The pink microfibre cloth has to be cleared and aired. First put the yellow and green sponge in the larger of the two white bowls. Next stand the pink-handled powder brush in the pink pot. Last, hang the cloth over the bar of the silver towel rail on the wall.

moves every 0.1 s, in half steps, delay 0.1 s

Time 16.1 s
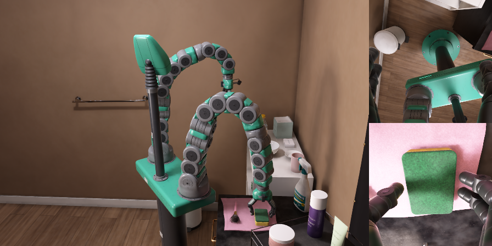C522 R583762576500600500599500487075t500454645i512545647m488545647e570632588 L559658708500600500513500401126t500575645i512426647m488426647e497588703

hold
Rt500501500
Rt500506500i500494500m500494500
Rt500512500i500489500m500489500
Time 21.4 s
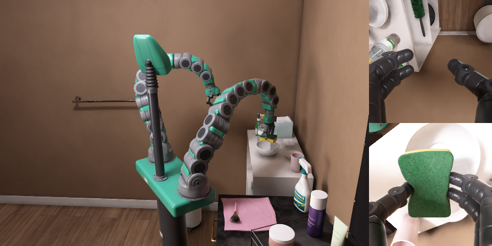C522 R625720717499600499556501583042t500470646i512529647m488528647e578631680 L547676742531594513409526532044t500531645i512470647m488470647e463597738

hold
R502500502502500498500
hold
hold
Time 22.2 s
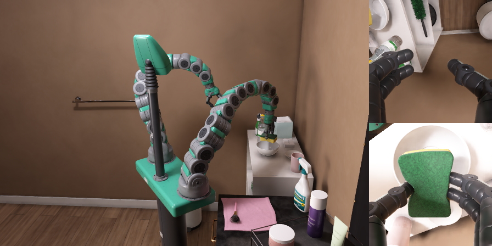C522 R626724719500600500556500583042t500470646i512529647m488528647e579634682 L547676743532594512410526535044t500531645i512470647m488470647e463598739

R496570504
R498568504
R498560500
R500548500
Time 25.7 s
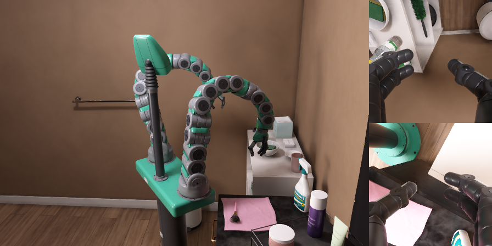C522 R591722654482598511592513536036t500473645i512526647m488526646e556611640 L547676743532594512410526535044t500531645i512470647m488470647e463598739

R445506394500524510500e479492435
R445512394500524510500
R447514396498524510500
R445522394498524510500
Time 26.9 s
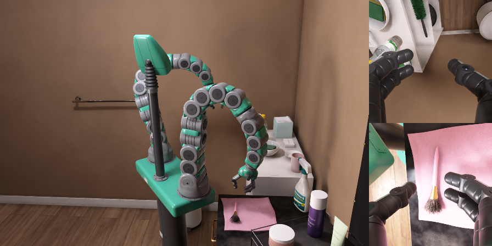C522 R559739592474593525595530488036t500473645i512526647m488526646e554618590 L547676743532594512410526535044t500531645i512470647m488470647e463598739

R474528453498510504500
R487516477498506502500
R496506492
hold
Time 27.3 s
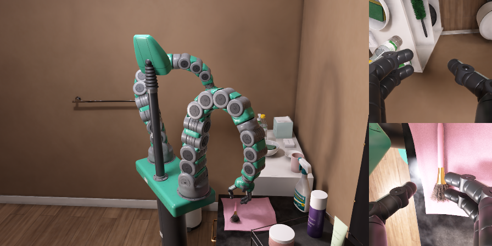C522 R554743584473592527593533481036t500473645i512526647m488526646e555621584 L547676743532594512410526535044t500531645i512470647m488470647e463598739

hold
R500518500498498502500t500502500i500497500m500498500
R502540498498496502500i500498500m500499500
R502560498496496502500t500505499i500496499m500497500
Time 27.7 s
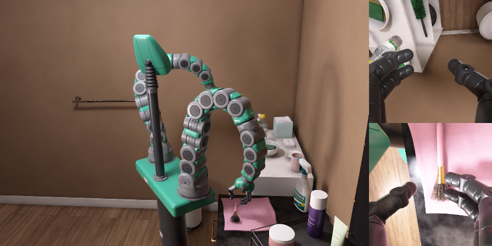C522 R554746584472592526593533482034t500474645i512525646m488525646e559624583 L547676743532594512410526535044t500531645i512470647m488470647e463598739

R502568496496496502500t500503500i500498500
R500564500496496502500i500498500
R496550502t500500501
R492540506t500501500i500499500m500499500
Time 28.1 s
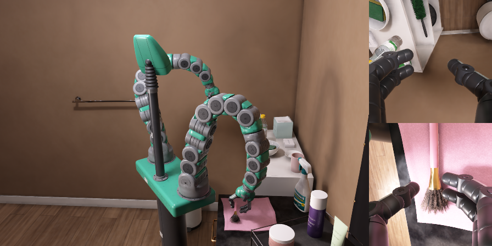C522 R555759584469592524592535484028t500477645i512522646m488523646e568634579 L547676743532594512410526535044t500531645i512470647m488470647e463598739

R490532506t500505498i500496499m500496499
R492518504t500500501i500500501m500499500
Rt500499501m500500501
Ri500502501
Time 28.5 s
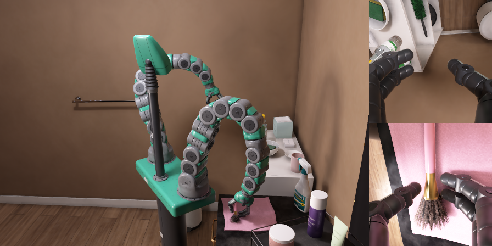C522 R553765585470592523592535484025t500479645i512521646m488521646e569637577 L547676743532594512410526535044t500531645i512470647m488470647e463598739

Rt500502500i500497500m500499501
Rt500506500i500494500m500495500
Rm500494500
Rt500505500i500494500m500494500
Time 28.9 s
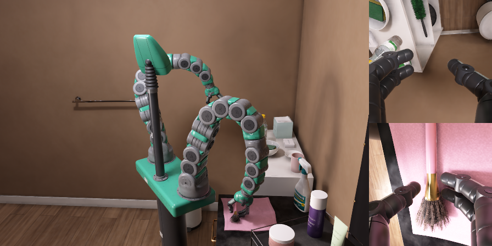C522 R553764585470592523592534484021t500481646i512519647m488520647e569637577 L547676743532594512410526535044t500531645i512470647m488470647e463598739

Rt500505500i500494500m500494500
Rt500505500i500494500m500494500
Rt500501500i500494500m500499500
Ri500494499
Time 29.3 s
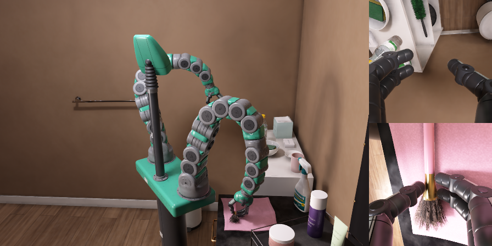C522 R553764585470592523592534484011t500485646i512512647m488515648e569637577 L547676743532594512410526535044t500531645i512470647m488470647e463598739

Ri500494499
Rt500503499i500498499m500497499
Rt500508497i500498499m500494498
Ri500498499m500494498
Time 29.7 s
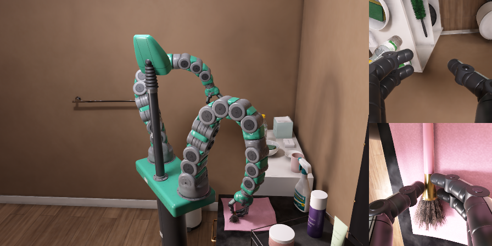C522 R553764585470592523592534484010t500485646i512508647m488515647e569637577 L547676743532594512410526535044t500531645i512470647m488470647e463598739

Rm500494498
Ri500497499
hold
Rm500494498
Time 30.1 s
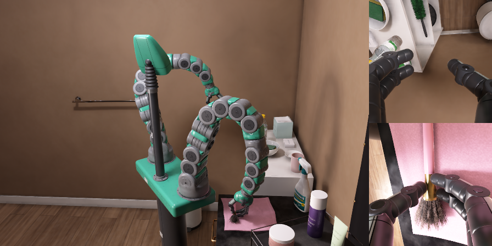C522 R553764585470592523592534484007t500487645i512508647m488514647e569637577 L547676743532594512410526535044t500531645i512470647m488470647e463598739

hold
Rt500504499i500498499m500496499
Rt500501500i500499500m500499500
Rt500499500i500501500m500501500
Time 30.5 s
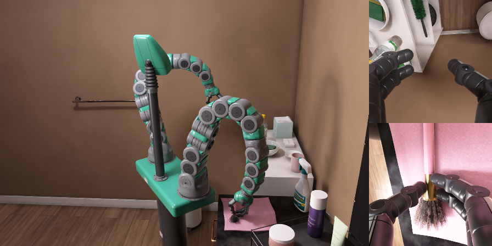C522 R553764585470592523592534484008t500486646i512508647m488514647e569637577 L547676743532594512410526535044t500531645i512470647m488470647e463598739

Rt500499500i500502500m500501500
R500502500t500498500i500503500m500502500
Rt500497500i500503500m500503500
Rt500494500i500508500m500506500
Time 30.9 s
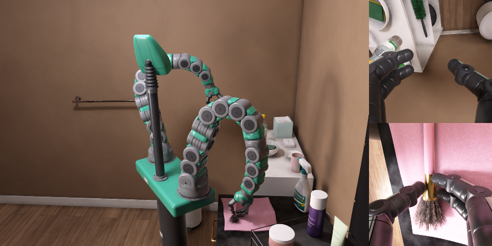C522 R553764585470592523592534484012t500484646i512511647m488516647e569637577 L547676743532594512410526535044t500531645i512470647m488470647e463598739

Rt500492499i500509500m500504499
Ri500508500
Rt500498500
R500500500498500500500t500501500
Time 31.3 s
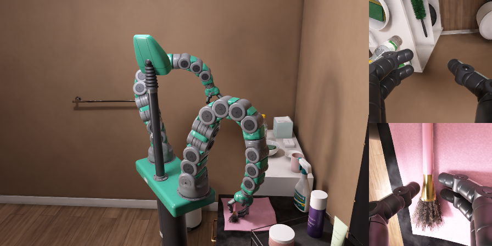C522 R553765585470592523592534484025t500477645i512519647m488520646e569637577 L547676743532594512410526535044t500531645i512470647m488470647e463598739

R500502500492498504500
R498506500486498509500
R496506502484498511500
R496506502486498509500
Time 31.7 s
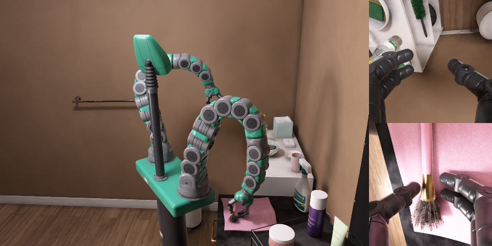C522 R552765585465592516591537482024t500478645i512520647m488520646e574639585 L547676743532594512410526535044t500531645i512470647m488470647e463598738

R498504500490498506500
hold
hold
Rt500502500i500498500m500498500
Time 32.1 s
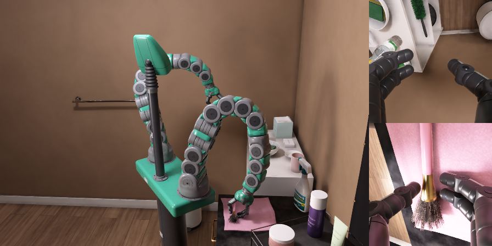C522 R552766585462592511590539481024t500478645i512519646m488520646e576640590 L547676743532594512410526535044t500531645i512470647m488470647e463598739

Rt500504500i500496500m500496500
Ri500496500
Rt500504500i500496500m500496500
Rt500499500i500496500m500496500
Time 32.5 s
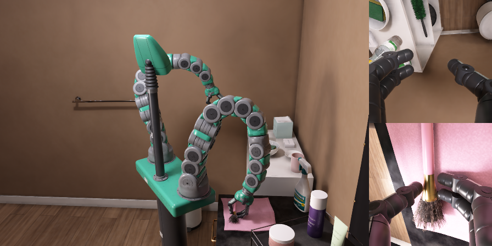C522 R552766585462592511590539481017t500482645i512516646m488517646e576640590 L547676743532594512410526535044t500531645i512470647m488470647e463598739

Ri500496500m500501500
Ri500496500
Ri500495500
Ri500495500
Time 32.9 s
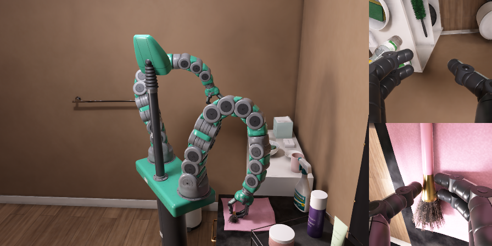C522 R552766585462592511590539481017t500480645i512512647m488517646e576640590 L547676743532594512410526535044t500531645i512470647m488470647e463598739

Ri500499500
Rt500504499i500498499m500497500
hold
Rm500498500
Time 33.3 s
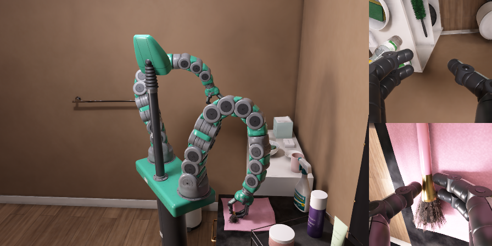C522 R552766585462592511590539481015t500481645i512511647m488516646e576640590 L547676743532594512410526535044t500531645i512470647m488470647e463598739

hold
Rt500503499i500497499m500498499
Rt500504499
hold
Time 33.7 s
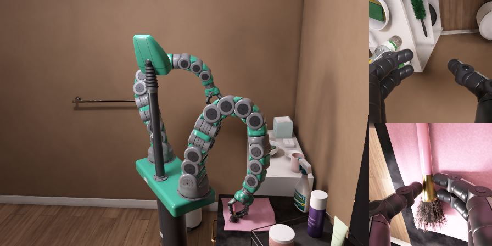C522 R552766585462592511590539481015t500481645i512511647m488515646e576640590 L547676743532594512410526535044t500531645i512470647m488470647e463598739

R500496500
R500480500t500504499i500496499m500497500
R500458500500498498500i500496498m500497499
R504438506500488494500t500505499
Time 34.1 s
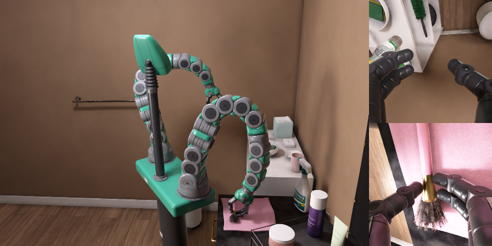C522 R552762585463592511590539481014t500482645i512511647m488515646e573636592 L547676743532594512410526535044t500531645i512470647m488470647e463598739

R508424510500478492500i500495498m500496499
R513420511497470488500t500506498m500496499
R513420513497466486500
R515422515497462486500t500506498i500494498e417438562
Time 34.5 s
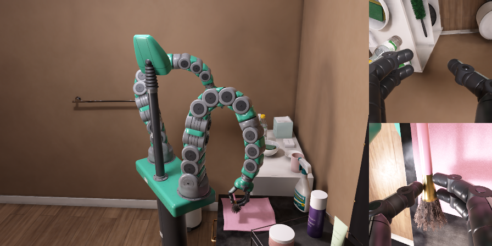C522 R554745587470595503595530499014t500482645i512511647m488515646e557621604 L547676743532594512410526535044t500531645i512470647m488470647e463598738

R517422515499462486500e418444554
R517426517499462486500
R521430519499464486500
R525438523497464486500
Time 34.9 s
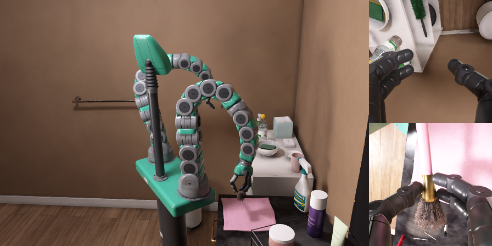C522 R558730590481598495595520524013t500482645i512510647m488515646e540610614 L547676743532594512410526535044t500531645i512470647m488470647e463598738

R529444527497464484500
R533450533499462484500
R538454534499462484500
R542460536499464484500
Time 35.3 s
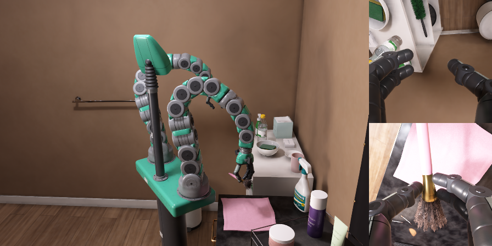C522 R565719596495599490587509549013t500482645i512510647m488515646e527605618 L547676743532594512410526535044t500531645i512470647m488470647e463598739

R546466538497464484500
R548472542497464484500
R550474544499464484500
R552478546499464484500
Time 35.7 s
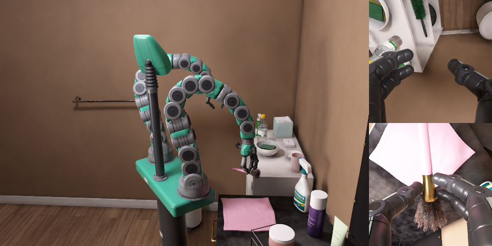C522 R575713605508599489572502569013t500482645i512510647m488515646e522602620 L547676743532594512410526535044t500531645i512470647m488470647e463598739

R554482548499464484500
R556484550499462484500
R558486552499462482500
R558486552499464482500
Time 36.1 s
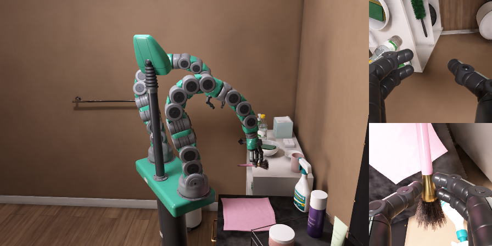C522 R587709615522597492551496586013t500482645i512510647m488515646e523602620 L547676743532594512410526535044t500531645i512470647m488470647e463598739

R558486552499464482500
R560488551499464482500
R560488549497462482500
R560486549499462482500
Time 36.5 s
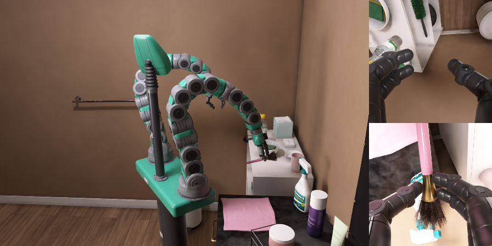C522 R600707626534594498526493596013t500482645i512510647m488515646e527602620 L547676743532594512410526535044t500531645i512470647m488470647e463598739

R560484551499464482500
R560486549499464482500
R560488549499464482500
R560488549499464482500
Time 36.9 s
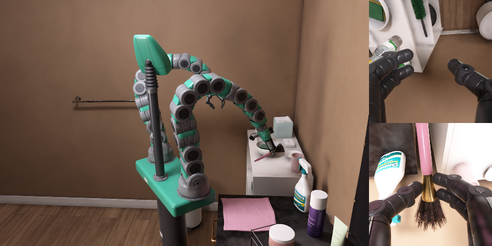C522 R613703637544589507499492600013t500482645i512510647m488515646e534602618 L547676743532594512410526535044t500531645i512470647m488470647e463598739

R558488550499462482500
R560488549499462482500
R560486547499464482500
R560488547499464482500
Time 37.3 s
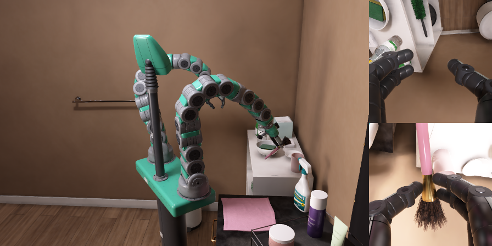C522 R625701648551584518473496596013t500482645i512510647m488515646e543605614 L547676743532594512410526535044t500531645i512470647m488470647e463598739

R558488546499466482500
R548490538499472486500
R533492527500480490500
R517496513500490494500
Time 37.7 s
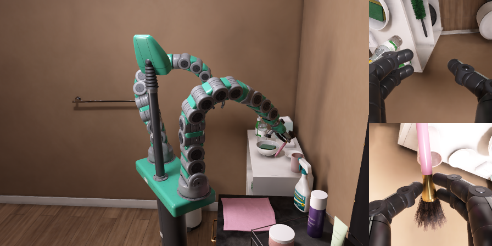C522 R635699656553580528453500589013t500482645i512510647m488515646e552608610 L547676743532594512410526535044t500531645i512470647m488470647e463598739

R506498504502496496500
hold
hold
R512502507504500494500
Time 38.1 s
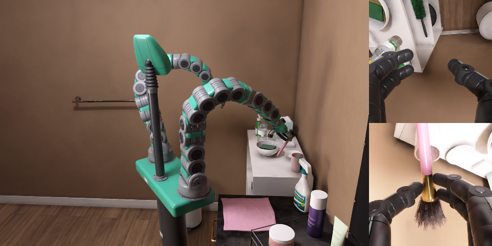C522 R636698656554579530452500588013t500482645i512510647m488515646e552608609 L547676743532594512410526535044t500531645i512470647m488470647e463598739

R529502515509500486500
R545504522513500475500
R555504528517500467500
R560504533520500465500
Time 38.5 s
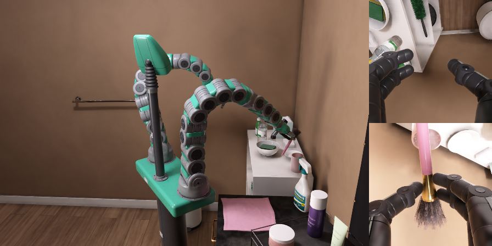C522 R645699661565567536452500588013t500482645i512510647m488515646e556612613 L547676743532594512410526535044t500531645i512470647m488470647e463598738

R562504533520500463500e541540528
R561512531520500463500
R553528526519500467500
R531552517513500479500
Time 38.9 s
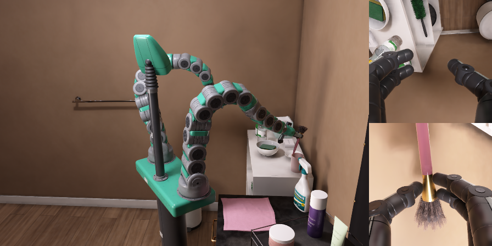C522 R657701668578545543452500588013t500482645i512510647m488515646e566621619 L547676743532594512410526535044t500531645i512470647m488470647e463598738

R510568504506500490500
R498574496
R494566496
R492562498e529542513
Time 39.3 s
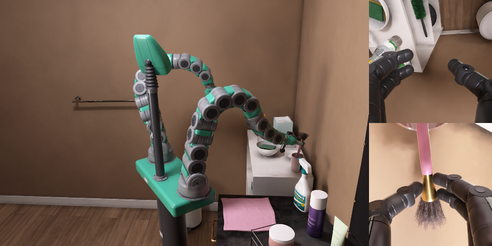C522 R658715668580540544452500588013t500482645i512510647m488515646e574631624 L547676743532594512410526535044t500531645i512470647m488470647e463598738

R494556498e526540511
R496548498e524534509
R498536498t500505499i500496499
R500522498t500502500i500499500m500499500
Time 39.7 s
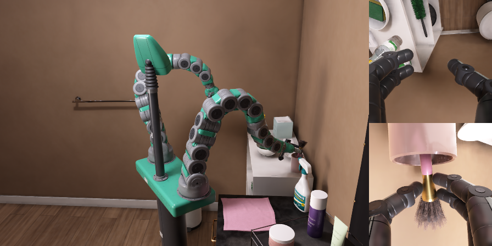C522 R657725668580540544452500588014t500482645i512510647m488515646e579638626 L547676743532594512410526535044t500531645i512470647m488470647e463598739

Rt500499500i500501500m500501500
Ri500501500m500502500
R500500500t500498500i500502500m500502500
Rt500497500i500503500m500503500
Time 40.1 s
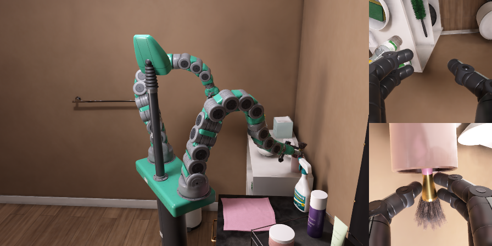C522 R657726668580540544452500588017t500480646i512512647m488517646e580639626 L547676743532594512410526535044t500531645i512470647m488470647e463598739

Rt500494500i500507500m500506500
Rt500496500i500510500
Rt500498500
Rm500502500
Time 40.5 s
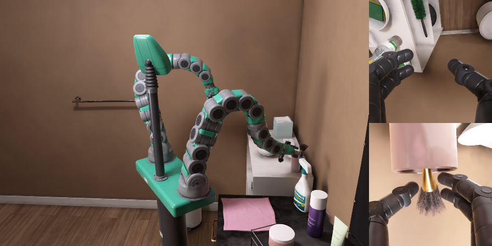C522 R657726668580540544452500588028t500476646i512520647m488522647e580639626 L547676743532594512410526535044t500531645i512470647m488470647e463598739

hold
hold
R484492491t500496500i500505500m500505500
R467480481500500502500t500495500i500506500
R455462476494500510500m500505500
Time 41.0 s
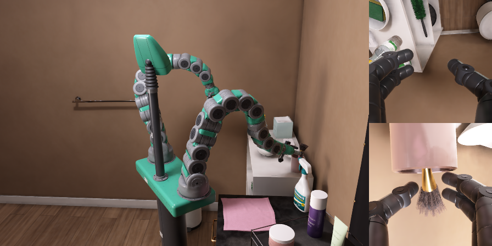C522 R655725666580540544452500588033t500474646i512524647m488524647e577637624 L547676743532594512410526535044t500531645i512470647m488470647e463598739

R453446476489500521500
R455436476483500529500
R459430476481502533500
R462428466484506537500
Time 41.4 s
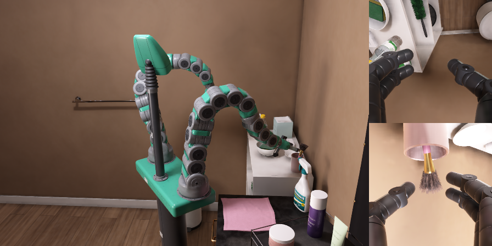C522 R647716662575552541452500588040t500471646i512528647m488528647e566625619 L547676743532594512410526535044t500531645i512470647m488470647e463598739

R466424449486510537500 L502502496
R471432429489518532500 L503508482500506500500
R478436413495528526500 L506516464500512502500
R486450403501534522500 L511526437500518506500
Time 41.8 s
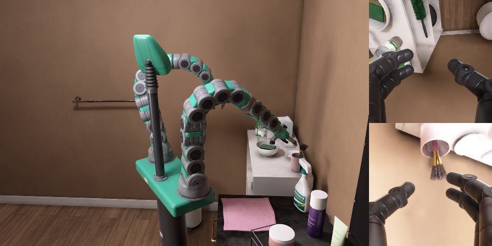C522 R639700649562573529461497592040t500471646i512528647m488528647e550609607 L547677740532594511411526537044t500531645i512470647m488470647e464598738

R491454396503536516500 L514534415498522508500
R493458394503538512500 L516538403498526506500
R493460396503538512500 L516538399498528506500
R495462396505538512500e478474493 L518538399498528508500
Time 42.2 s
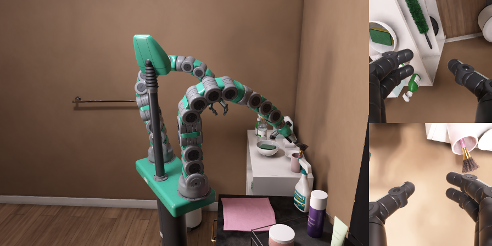C522 R637691628560578515486492599040t500471646i512528647m488528647e542603602 L550684723529596506417522551044t500531645i512470647m488470647e473599732

R495462394505538512500 L520538399498528508500
R493462394504540510500 L522540399498528506500
R487466394504540510500 L520540397498528506500e565514465
R483466393504540510500 L518540397498528506500
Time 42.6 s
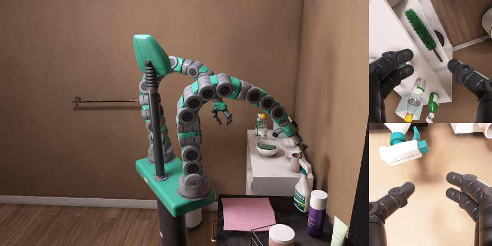C522 R636683606557582503513487598040t500471646i512528647m488528647e538599599 L554692701524597501428517567044t500531645i512470647m488470647e486601723

R477468393504538510500 L518540397498528508500
R471472393504538508500 L520542397498528508500
R465478395504540508500 L520540397500528506500
R461478396504540506500 L518542399500528506500
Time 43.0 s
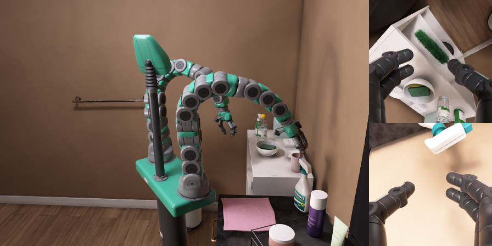C522 R631677584551585492540485591040t500471646i512528647m488528647e535596595 L558701680518598497442513580044t500531645i512470647m488470647e500604712

R457480396504538506500 L518546399500530506500
R452484398504538506500 L518550401500530506500
R448486400504538504500 L518552401502528506500
R442490402506536504500 L518554403502528504500
